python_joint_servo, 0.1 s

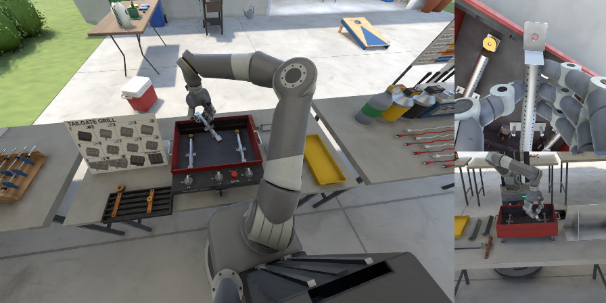R joints 34 50 74 89 -79 94 87, 635 108 210, 2 -4 -100, 34 -94 5, 15, tips 0 -18 173, 30 20 177, 0 20 177, -30 19 177. Torso joints 656. Base. Head -15 55. Camera 10 138 775, 55 -15 -82, -26 -97 0
arm.servo_j([0.590, 0.868, 1.286, 1.561, -1.385, 1.643, 1.525])
arm.gripper.move(0.015)
arm.move_thumb(0.000, -0.018, 0.173)
arm.move_index(0.030, 0.020, 0.177)
arm.move_middle(0.000, 0.020, 0.177)
arm.move_ring(-0.030, 0.019, 0.177)
torso.move(0.656)
base.move(0.000, 0.000, 0.000)
head.move(-0.263, 0.960)

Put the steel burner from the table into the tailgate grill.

arm.servo_j([0.659, 0.850, 1.327, 1.633, -1.376, 1.634, 1.687])
arm.gripper.move(0.000)
arm.move_thumb(0.000, 0.007, 0.161)
arm.move_index(0.030, 0.004, 0.171)
arm.move_middle(0.000, 0.003, 0.171)
arm.move_ring(-0.030, 0.004, 0.171)
base.move(0.000, 0.000, -0.001)
head.move(-0.265, 0.959)
